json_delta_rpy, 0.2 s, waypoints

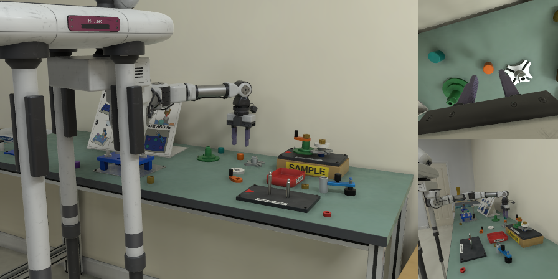R 874 74 72, 0 0 -100, 22 -97 0, 46. Base. Camera -621 -1086 500, 73 65 -21, 67 -75 1

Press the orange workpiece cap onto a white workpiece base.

{"arm": {"position": {"x": 1.4, "y": -0.6, "z": -29.3}, "rotation": {"roll": -0.1, "pitch": -0.2, "yaw": 0.0}}, "base": {"forward": -0.3, "left": 0.1, "turn_left": 0.0}}
